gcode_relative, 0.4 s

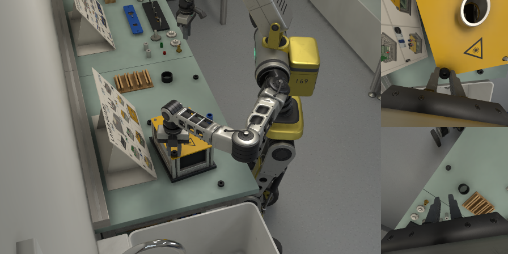R 400 -300 212, 0 0 -100, 30 95 0, 20. L 393 345 146, 0 1 -100, -100 -2 0, 24. Base. Camera 239 1504 1475, 6 -70 -72, -100 -8 0

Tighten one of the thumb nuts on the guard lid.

T2 G91 G1 X0.5 Y0.0 Z-0.9 A0.0 B0.0 C-27.9 S0.0
